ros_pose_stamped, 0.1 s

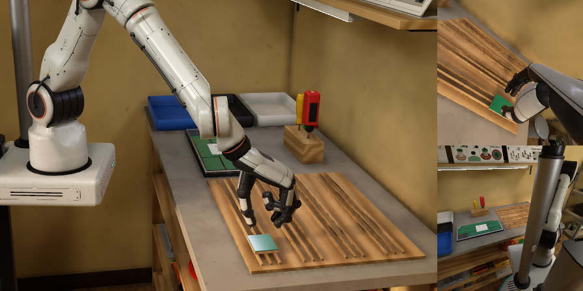R 591 -271 83, -1 1 -100, 98 19 -1, 38, tips 21 37 176, 34 96 178, 9 96 177, -14 57 94, -30 55 84. Base. Camera 444 -1567 726, 3 94 -34, 100 -2 3
pose: {position: {x: 0.5911, y: -0.2711, z: 0.0832}, orientation: {x: -0.635, y: -0.773, z: -0.003, w: 0.007}}
gripper: {position: 0.0380}
thumb: {thumb_x: 0.0210, thumb_y: 0.0368, thumb_z: 0.1764}
index: {index_x: 0.0338, index_y: 0.0960, index_z: 0.1780}
middle: {middle_x: 0.0093, middle_y: 0.0961, middle_z: 0.1775}
ring: {ring_x: -0.0141, ring_y: 0.0571, ring_z: 0.0936}
little: {little_x: -0.0305, little_y: 0.0552, little_z: 0.0842}
base: {forward: 0.0000, left: 0.0000, turn_left: 0.000}

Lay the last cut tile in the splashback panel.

pose: {position: {x: 0.5923, y: -0.2799, z: 0.0679}, orientation: {x: -0.636, y: -0.772, z: 0.000, w: 0.001}}
thumb: {thumb_x: 0.0213, thumb_y: 0.0369, thumb_z: 0.1765}
index: {index_x: 0.0338, index_y: 0.0962, index_z: 0.1780}
middle: {middle_x: 0.0090, middle_y: 0.0955, middle_z: 0.1778}
ring: {ring_x: -0.0142, ring_y: 0.0571, ring_z: 0.0939}
little: {little_x: -0.0297, little_y: 0.0554, little_z: 0.0835}
